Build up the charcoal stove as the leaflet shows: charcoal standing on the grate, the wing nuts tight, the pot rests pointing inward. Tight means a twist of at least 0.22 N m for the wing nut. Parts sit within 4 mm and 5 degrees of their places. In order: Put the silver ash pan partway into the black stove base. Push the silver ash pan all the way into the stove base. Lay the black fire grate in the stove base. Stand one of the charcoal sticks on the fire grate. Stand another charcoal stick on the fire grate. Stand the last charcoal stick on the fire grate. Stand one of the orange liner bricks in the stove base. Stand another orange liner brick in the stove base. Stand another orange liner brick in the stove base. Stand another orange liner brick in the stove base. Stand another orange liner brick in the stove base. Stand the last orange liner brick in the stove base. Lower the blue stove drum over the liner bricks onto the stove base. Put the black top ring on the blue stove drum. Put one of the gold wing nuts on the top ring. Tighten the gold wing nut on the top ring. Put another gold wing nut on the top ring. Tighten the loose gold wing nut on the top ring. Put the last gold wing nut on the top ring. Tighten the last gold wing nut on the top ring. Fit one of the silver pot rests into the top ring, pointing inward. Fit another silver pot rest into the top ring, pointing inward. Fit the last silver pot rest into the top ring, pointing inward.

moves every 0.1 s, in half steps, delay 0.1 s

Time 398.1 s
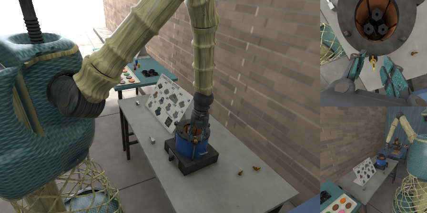C532 R551658439500600500600500500048e523487409

R498500500500386498500e523518422
R498500500500384498500
R500500500498382500500
R500498500498384500500
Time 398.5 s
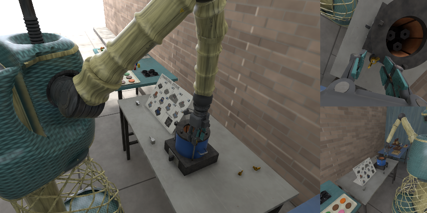C532 R551658439501600500571499570048e527491395

R500500502500384500500
R498500502500386500500
R498500500500388500500
R500498500500390500500e517544430
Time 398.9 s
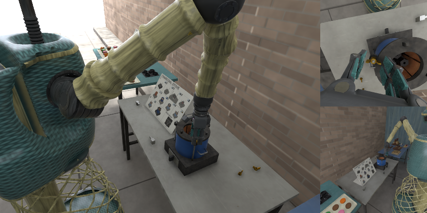C532 R551658439500600500481500598048e533502372

R500500500498392500500e517546438
R498500500500396500500
R498500502500394500500e511538454
R498500500500418500461
